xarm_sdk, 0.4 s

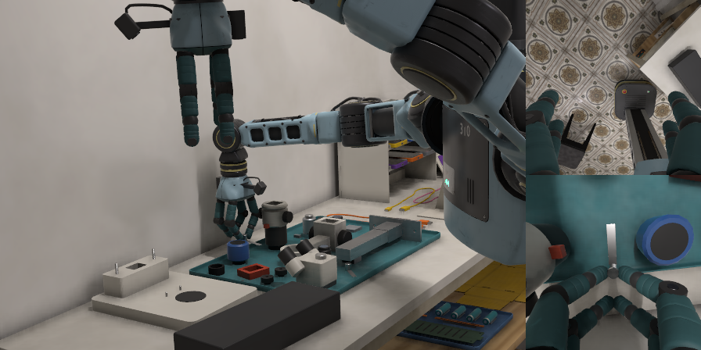R 411 -658 51, -1 0 -100, 76 65 -1, 8, tips 19 -13 131, 19 12 131, -19 7 129, -19 -6 129. L 495 237 430, 0 0 -100, 0 -100 0, 112, tips 19 66 131, 19 -66 131, -19 -66 131, -19 66 131. Base. Camera 526 1186 567, -9 -97 -20, -99 11 -5
right.set_servo_cartesian([410.8, -657.7, 50.9, -179.6, -0.1, 130.3])
right.set_gripper_position(63)
right.move_thumb(18.8, -12.5, 130.7)
right.move_index(18.6, 12.0, 130.6)
right.move_middle(-18.6, 6.7, 128.8)
right.move_ring(-18.6, -6.2, 129.0)
left.set_servo_cartesian([494.5, 236.6, 429.8, -179.9, 0.1, 0.0])
left.set_gripper_position(850)
left.move_thumb(18.6, 66.1, 131.0)
left.move_index(18.6, -66.1, 131.0)
left.move_middle(-18.6, -66.1, 131.0)
left.move_ring(-18.6, 66.1, 131.0)
base.move(0.0, 0.0, 0.0)

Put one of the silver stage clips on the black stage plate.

right.set_servo_cartesian([448.3, -594.0, 89.1, -179.6, -0.1, 131.6])
right.set_gripper_position(0)
right.move_thumb(18.8, -7.4, 128.7)
right.move_index(18.6, 4.5, 127.6)
right.move_middle(-18.6, 4.3, 127.8)
right.move_ring(-18.6, -4.2, 127.9)
left.set_servo_cartesian([494.3, 236.9, 429.9, -180.0, 0.0, 0.0])
base.move(0.1, 0.0, 0.0)
